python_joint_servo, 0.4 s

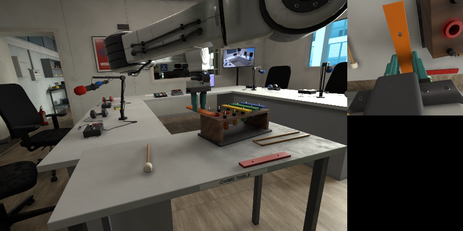R joints -29 83 90 106 -84 -92 -61, 720 -178 180, 0 0 -100, -27 -96 0, 29. Torso joints 439. Base. Camera 218 346 340, 77 -59 -25, -62 -78 -6
arm.servo_j([-0.514, 1.455, 1.567, 1.853, -1.460, -1.606, -1.063])
arm.gripper.move(0.029)
torso.move(0.439)
base.move(0.000, 0.000, 0.000)

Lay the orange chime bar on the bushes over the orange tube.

arm.servo_j([-0.248, 1.482, 1.526, 1.705, -1.485, -1.626, -1.211])
arm.gripper.move(0.000)
torso.move(0.440)
